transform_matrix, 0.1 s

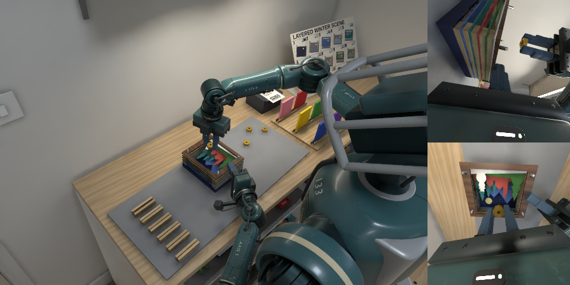R 526 -62 948, 0 0 -100, -98 -22 -1, 23. L 444 -73 894, 85 -52 -5, 5 -3 100, 0. Base. Camera 10 515 1694, 48 -55 -69, -73 -68 3
right matrix: 0.220 -0.976 0.005 0.526 -0.976 -0.220 0.005 -0.062 -0.004 -0.006 -1.000 0.948; gripper: 0.023
left matrix: 0.518 0.046 0.854 0.444 0.855 -0.031 -0.517 -0.073 0.003 0.998 -0.055 0.894; gripper: 0.000
base: 0.000 0.000 0.000

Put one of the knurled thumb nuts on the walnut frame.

right matrix: 0.353 -0.936 0.004 0.521 -0.936 -0.353 0.005 -0.059 -0.004 -0.006 -1.000 0.947; gripper: 0.000
left matrix: 0.518 0.061 0.853 0.444 0.856 -0.039 -0.516 -0.073 0.002 0.997 -0.073 0.887; gripper: 0.001
